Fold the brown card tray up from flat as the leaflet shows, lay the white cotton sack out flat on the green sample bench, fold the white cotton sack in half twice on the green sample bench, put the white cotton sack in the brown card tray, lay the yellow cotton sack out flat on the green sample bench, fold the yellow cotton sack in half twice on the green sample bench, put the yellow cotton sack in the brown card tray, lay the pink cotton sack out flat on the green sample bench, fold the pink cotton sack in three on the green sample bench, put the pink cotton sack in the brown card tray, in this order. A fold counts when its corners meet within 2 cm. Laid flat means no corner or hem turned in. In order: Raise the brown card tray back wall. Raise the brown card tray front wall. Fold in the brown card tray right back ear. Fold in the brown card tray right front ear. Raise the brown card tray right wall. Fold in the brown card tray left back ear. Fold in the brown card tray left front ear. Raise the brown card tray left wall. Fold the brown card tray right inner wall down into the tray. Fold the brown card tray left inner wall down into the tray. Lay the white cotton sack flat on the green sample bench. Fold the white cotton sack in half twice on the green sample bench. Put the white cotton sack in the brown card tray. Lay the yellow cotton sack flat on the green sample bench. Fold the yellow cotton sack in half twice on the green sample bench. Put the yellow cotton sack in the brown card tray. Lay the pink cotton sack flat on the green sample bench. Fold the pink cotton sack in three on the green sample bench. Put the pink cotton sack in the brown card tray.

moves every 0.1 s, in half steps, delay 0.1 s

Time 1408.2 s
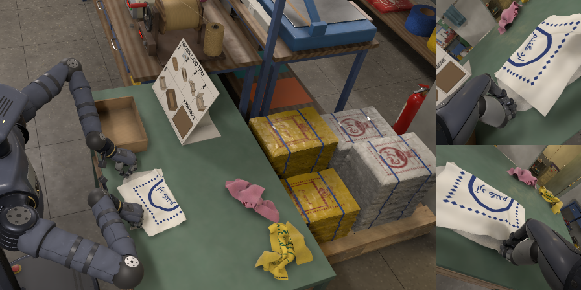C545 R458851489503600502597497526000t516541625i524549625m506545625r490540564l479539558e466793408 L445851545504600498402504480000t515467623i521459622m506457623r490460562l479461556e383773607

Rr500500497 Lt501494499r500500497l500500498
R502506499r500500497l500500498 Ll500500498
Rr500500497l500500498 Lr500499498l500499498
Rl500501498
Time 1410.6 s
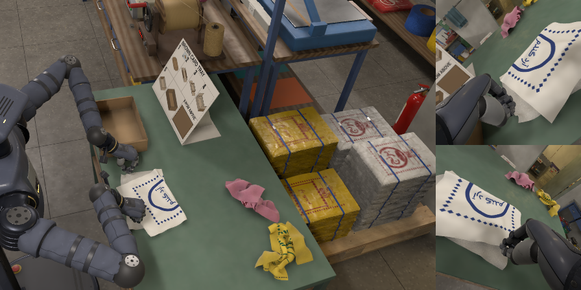C545 R459845489503600502597497526000t517544624i525551626m506546623r490542557l478541552e466791408 L447845546504600498402504480000t515462622i521454624m505457622r490457556l478458551e382770607

Rt501520491i496488495m499494497r500501499l500500499 L500500500
R502484499r500500497 L503482501t500501503i501496502m501493504r500503510l501503509
R504460500t502516492r500501497l500501498 L504458500
R504460500502500499500l500501498 L504462500t500500502e496472500
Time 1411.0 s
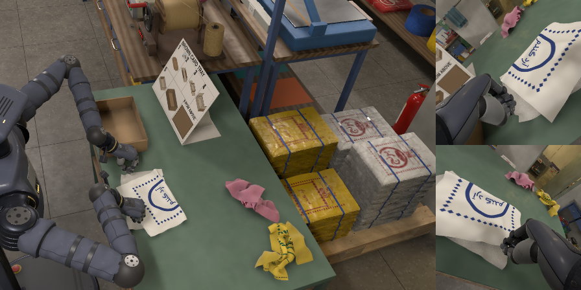C545 R459843489503600502597497526000t516547623i524552626m505545623r490542559l478540554e466790407 L447844546504600498402504479000t515460622i523452625m505455623r490458558l479459553e381769608

Rt502516492r500501498 L502482499t500496501
R500498500t502517492 Lt501493498i499503498m500503498l500499500
Rl500500499 Lt502485494i498508496m500507496r500500497l500500498
Rr499501499 Lt502480492i498510496m499509495l501500497
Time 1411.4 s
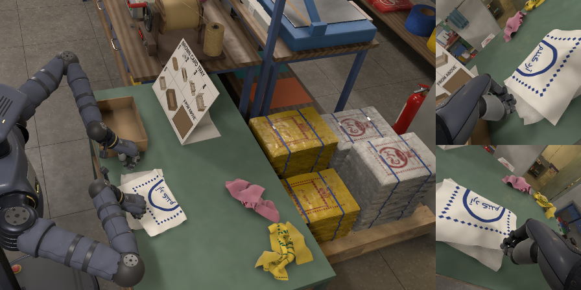C545 R460838489503600503597496526000t516548622i524551626m505545623r490542557l478541552e466788407 L447838546504600498402504480000t515460625i523449626m506450626r490460566l479461560e381765607

Lt502479491i497510496m499510495r500500498l501500498
R497500499500492500500t501510495i498493497m501499499r500500501l500500501 Lt502486494i498505498m499504497
R497502499500482500500t500491500i501508500m501515502r500498503l501498503 L500502500500498500500t500506500i501491501m501488501r500500501l500500501
R498502501500468500500t499472502i502522500m501525503r500498507l501498505e493482468 L499504498500496500500t500524501i503478501m500476502r500500502l500500502
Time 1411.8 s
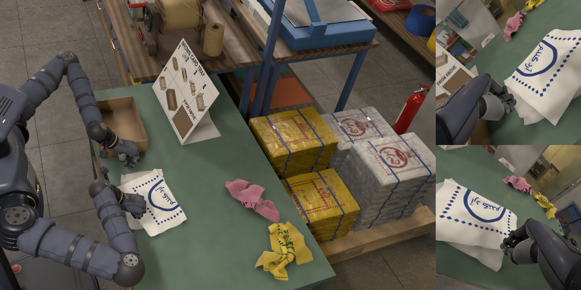C545 R460838489503600503596496528000t516547622i524552626m505545623r490543556l478541551e466787406 L447838546504600498402504480000t515456623i523450625m506451624r490460563l479461557e381765607

R498504501500458500500t499469502i500523500m501528503r500499505 L499504498500494500500t499529501i501477500m500473501r500500502
R498504501499452498500t499476502i499519500m501521502 L499504498500494500500i500480499m500481500r500500502
R496504500500450500500m500511500r500500502l500500502 L499504498501494502500t500510500i498490499l500500501
R496504500500448500500r500500502 L499504498501494502500
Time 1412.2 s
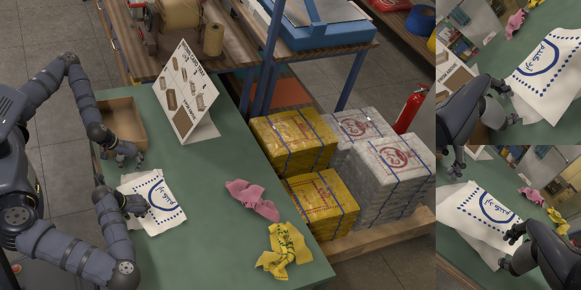C545 R459839490503600503584496555041t515519624i525575626m506574625r490541562l478539556e464785398 L447839546504600498403504476042t515482624i525426626m506424625r490460565l479461559e382766607

R498504501500448500500r500500502l500500502 L499504498500494500500
R498504501500450500500r500500502 L497504499502494499500
R496504502500450500500l501500502e488478472 L497504499503496501500
R496504500500450500500r500499501 L499504498501494502500
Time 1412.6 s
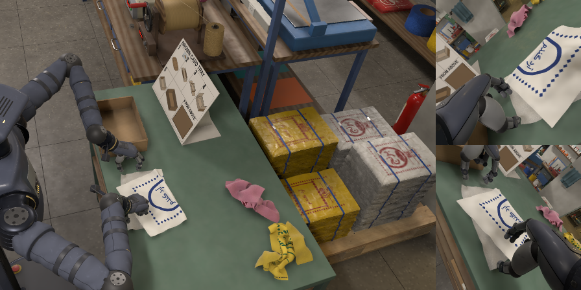C545 R459840490502600503557497582048t515515625i524579626m506578625r490541564l478539558e460782389 L447840545504600499404504471048t515485624i523422625m506421625r490460566l479461560e384767606

R497504499500450500500r500499501 L499504498500494500500
R496506502498450501500 L499504498500494500500
R496504502500450500500 L500504500501494502500
R496504502500450500500 L500504500501494502500
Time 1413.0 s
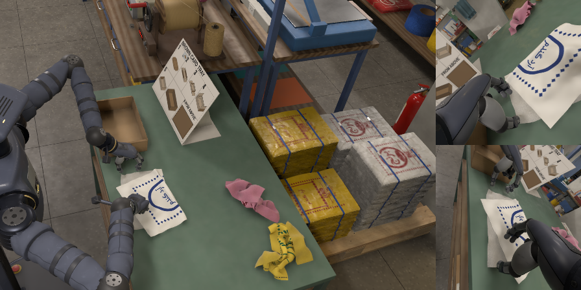C545 R458841490501600502522497597048t515515625i524579626m506578625r490540566l479539560e459777387 L447841545503600500406503467048t515485624i523422625m506421625r490460566l479461560e386767605

R498504501500450500500 L499504498500494500500
R498504501500448500500 L497504499500494500500
R496504502500450500500 L497504499501494502500
R496510502500460500500 L499510498
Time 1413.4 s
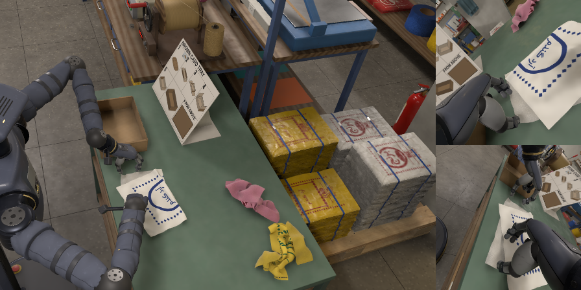C545 R457842490500600503485497599048t515515625i524579626m506578625r490540566l479539560e460776389 L446842545503600500407503463048t515485624i523422625m506421625r490460566l479461560e388768604

R496518502500472500500 L500518500500498500500
R498526501500484500500 L500526500
R500530500e505508509 L500530500e509512495
R500528500 L499528498
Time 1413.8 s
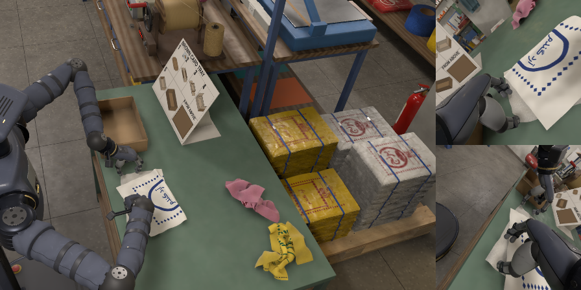C545 R457846491499600503463497593048t515515625i524579626m506578625r490540566l479539560e462779392 L446846545502600501408502461048t515485624i523422625m506421625r490460566l479461560e389771604

R500520500 L500520500
R499512498 L500512500
hold
hold
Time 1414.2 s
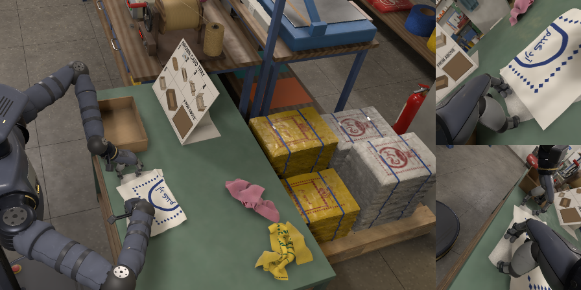C545 R457850491499600502463497593048t515515625i524579626m506578625r490540566l479539560e462780393 L446850545502600500408502461048t515485624i523422625m506421625r490460566l479461560e390773603

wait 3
Rt500500499
R500504500 L500502500
R500506500 L500504500
R500508500
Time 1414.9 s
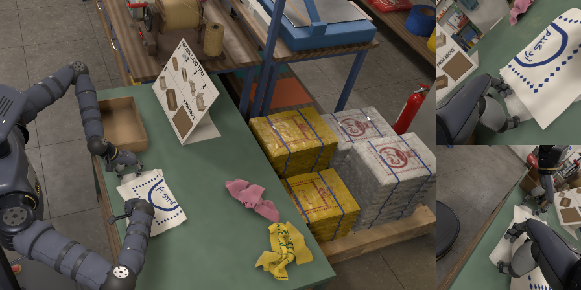C545 R457851491499600502463497593048t515516624i524579626m506578625r490540566l479539560e462780393 L446851545502600500408502461048t515485624i523422625m506421625r490460566l479461560e390773603

R500510500 L500506500
Rt500500501
hold
hold
R500510500
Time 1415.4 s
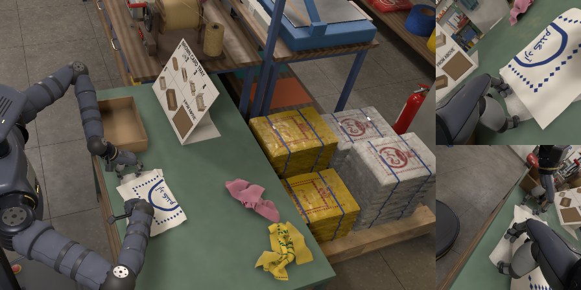C545 R456851491500600502463498593048t515515624i524579626m506578625r490540566l479539560e462780393 L446851544502600500408502461048t515484624i523422625m506421625r490460566l479461560e390773603

Rt500505500i500494499m500495500 Lt500495500i500505500m500505500
Ri500494500
Ri500495500m500495500 Lt500495500i500505500m500505500
R500508500i500495500m500495500 L501508502t501496500i500505500m500505500
Rt501504500i500494500m500495500 Lt501496500i500505500m500505500
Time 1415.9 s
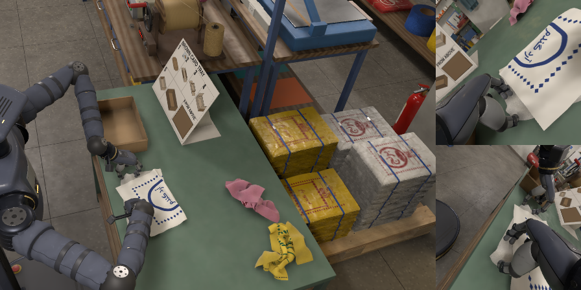C545 R456851491500600502463498593042t514517624i524573626m506574625r490540566l479539560e462780393 L446851544502600500408502461040t514481624i523427625m506426625r490460566l479461560e390773603

Rt501504500i500494500m500495500 Li500505500m500505500
Rt501504500i500494500m500495500 L501506502t501496500i500505500m500505500
R502510499t501505500i499493499m500495500 Lt500496500i500505500m500505500
Ri499493499m500495500 Lt500496500i500505500m500505500
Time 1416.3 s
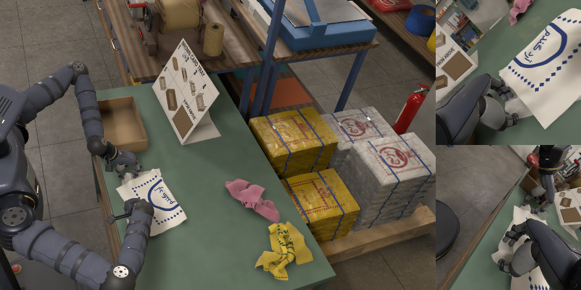C545 R456851491500600502463498593034t515519624i524569626m506568625r490540566l479539560e462780393 L446851544502600500408502461033t515479624i523432625m506431625r490460566l479461560e390773603

Rt500504500i499493499m500495500 Lt500496500i500505500m500505500
Rt500504500i500496500m500495500 Lt500496500i500505500m500505500
Rt500505500i500496500m500495500 L501508502t500496500i500505500m500505500
Ri500496500m500495500 Lt500495500i500505500m500505500
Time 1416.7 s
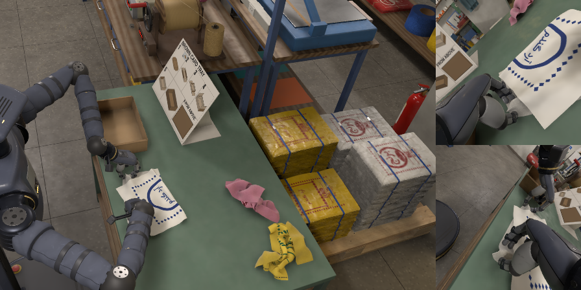C545 R457851491500600502463498593023t515522624i523560625m506561625r490540566l479539560e462780393 L446851544502600500408502461021t515475624i523439625m506438625r490460566l479461560e390773603

Rt500505500i500496500m500495500 Lt500495500i500505500m500505500
Rt501505500i500496500m500495500 Lt500495500i500505500m500505500
Rt501505500i500495500m500495500 Lt500495500i500506500m500505500
Rt501505500i500495500m500494500 L501506502t500495500i500506500m500505500
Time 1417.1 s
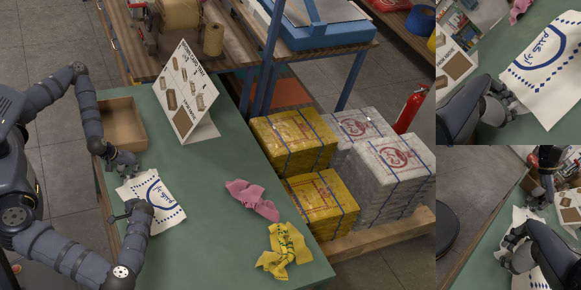C545 R457851491500600502463498593014t514527624i524556625m506555626r490540566l479539560e462780393 L446851544502600500408502461010t515470624i523445626m506445625r490460566l479461560e390773603

Rt500505501i500494500m500494500 Lt500495500i500506499m500505500
Rt500505500i500494499m500494499 Lt500495500m500505500
R501510497t500505500i500494498 Lt499498499m500501499
Rt500506500 Lt500492498i499505498m500503498r500500499l500500499
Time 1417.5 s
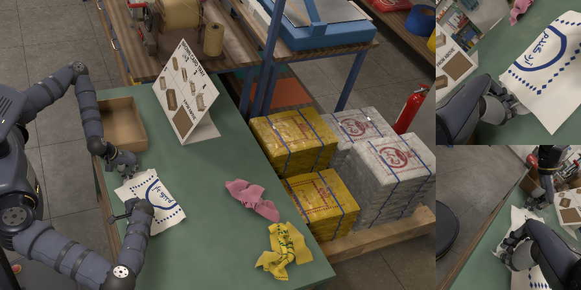C545 R456851491500600503463497593003t515532625i524551626m506550626r490540566l479539560e462780393 L446851544502600500408502461002t516467625i524450626m506450626r490460566l479461560e390773603

Rt500506500m500499499 Lt500487496i498508497m499505497r500500497l500500498
Rt501508498i498497499m500495498l500500499 Lt501480494i496511496m499509496l501500497
R501508497t502517494i497492497m499490495r500500497l500500498 Lt502475491i495513494m498511494r500500497
R502504499t503524490i496488495m498486493l500500497 L502500504r500500497l501499497
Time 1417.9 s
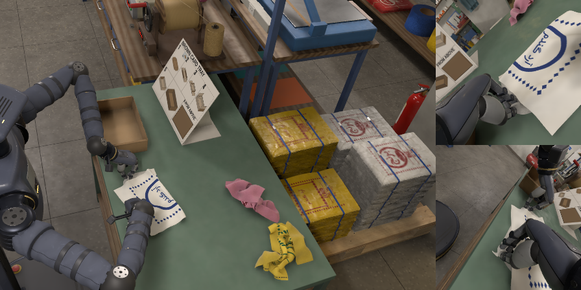C545 R456851491500600503463497593001t514534625i525550625m507550626r490540566l479539560e462780393 L446851544502600500408502461000t516466624i525451625m506452625r490460564l479461558e390773603

R503496501t503525490i496488495r500500497l501500497 L502492504r500500497
R507472501r500500497 L506470504t501474490r500500497l500500498
R510448502t503526490m498487492r500500497l501501498 L509448504r500500497l500500498
R510448502r500500497l500500498 L509446504l500500498
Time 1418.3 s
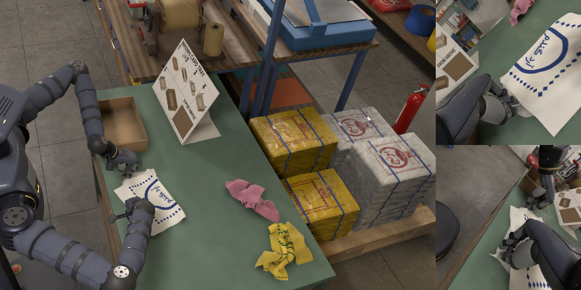C545 R457850491499600502463497593000t515534625i526548625m506549626r490540563l479539556e462780393 L447849545502600500408502461000t517467625i525454624m507455623r490460561l479460555e390772603

R508460503i495489495r500500497l500500498 L507460505m498507496r500499498l500499498e495472498
R505480502l500500498 L505480504t502474490i495509496l500499498
Rr500501498l500501498 L503492501r500499498
Rr500501498l500501498 L500498500r499499499l500499499
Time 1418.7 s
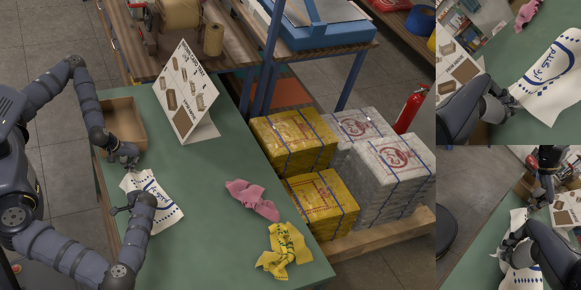C545 R459840492499600503463497593000t515534625i525548625m507549626r490540559l479540554e462777392 L449839545502600500408502461000t515465624i525454624m505460620r490460558l479460552e388766604

Li496511495
Rm498487493r500501499l500501499 Lr499498499
hold
R500500500r499501499l500501499
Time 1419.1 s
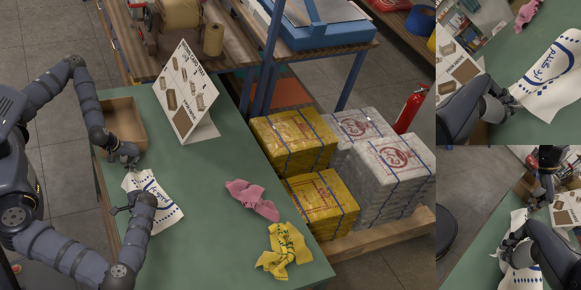C545 R459839492499600503463497593000t515534625i525548625m507549626r490541557l478541552e462777392 L449839545502600500408502461000t515464624i524453625m505460621r490458556l478459551e388766604

R500492500r499501499e501486502 L500494500e502492499
R499480498e501474502 L500482500e502480499
R499470498r500501499e501466502 L500470500e502470499
R499462498e501458502 L498460501e500460500
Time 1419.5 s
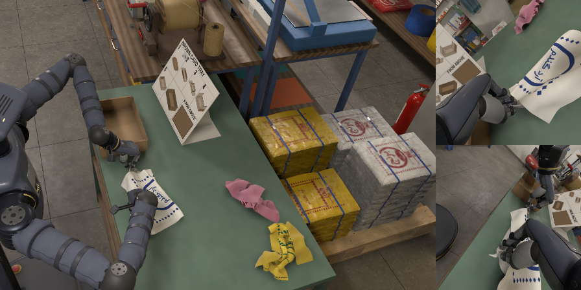C545 R459837492499600503463497593000t515534625i525548625m506549626r490542556l478542551e462774392 L449837545502600500408502461000t515464624i524453625m505460621r490457556l478458551e388764604

R500450500r500501500e500452500 L498450501e500452500
R500442500e500450500 L498442501e498448501
R499446498e500452500 L501444502e498450501
R499450498e500454500 L500450500e500454500
